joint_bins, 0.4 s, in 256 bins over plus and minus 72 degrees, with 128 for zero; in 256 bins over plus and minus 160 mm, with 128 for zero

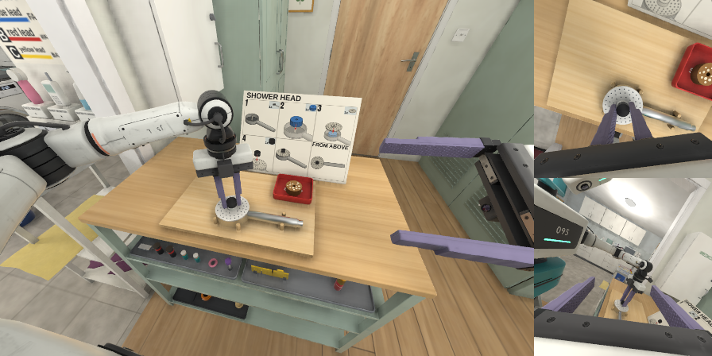R joints 31 36 -4 115 -57 78 -60, 380 -88 296, -7 100 -7, 94 9 34, 128. L joints 86 47 -80 100 -92 97 86, 470 228 74, 0 0 -100, 54 -84 0, 29. Torso joints 306. Camera 151 25 465, 73 22 -64, 29 -96 0

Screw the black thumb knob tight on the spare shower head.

128 128 128 128 128 128 128 255 128 128 128 128 128 128 90 29 128
